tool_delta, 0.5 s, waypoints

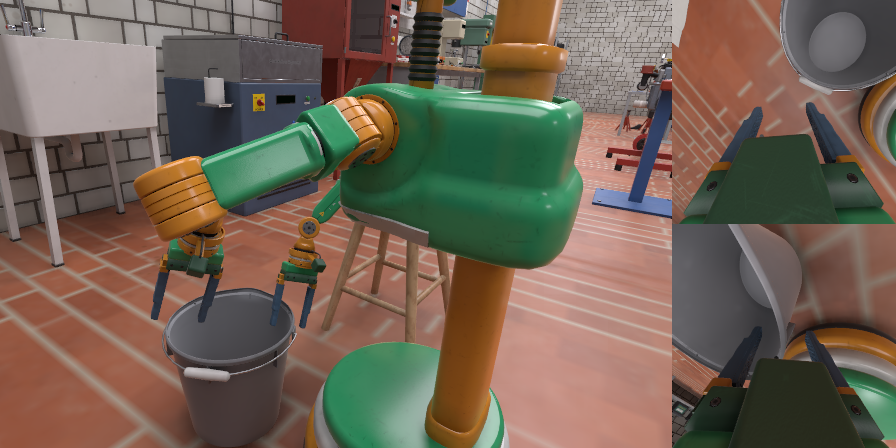R -88 561 826, -17 92 -35, 88 30 36, 64. L -251 399 602, -31 95 5, 89 28 36, 64. Camera 796, 2 35 94, 100 -4 0

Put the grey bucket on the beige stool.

R500500500500500500436 L500500500500500500500
